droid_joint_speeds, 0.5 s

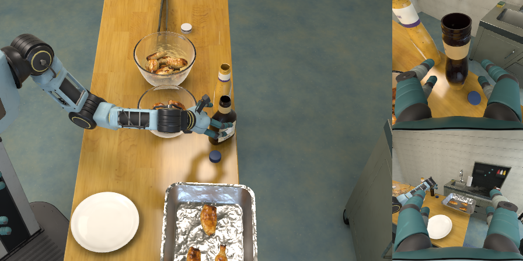R joints 19 12 7 140 78 -80 65, 418 -81 405, 44 90 -7, 90 -43 13, 112, tips 19 -66 131, 19 66 131, -19 66 131, -19 -66 131. L joints 11 17 21 100 -35 -85 143, 442 603 123, 11 81 -58, 99 -14 0, 83, tips 19 49 131, 19 -50 132, -19 -50 132, -19 50 132. Torso joints 805. Camera 1116 -213 1438, -41 45 -79, 71 70 3

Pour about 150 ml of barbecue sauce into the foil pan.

[0.00, 0.00, 0.00, 0.00, 0.00, 0.00, 0.00, 0.00, 0.000, 0.000, 0.000, 0.000, 0.000, 0.000, 0.000, 0.000, 0.000, 0.000, 0.000, 0.000, -0.01, 0.01, 0.04, -0.29, -0.02, 0.27, 0.14, 0.41, 0.000, -0.016, 0.000, 0.000, 0.020, -0.001, 0.000, 0.020, -0.001, 0.000, -0.019, -0.001, 0.000]
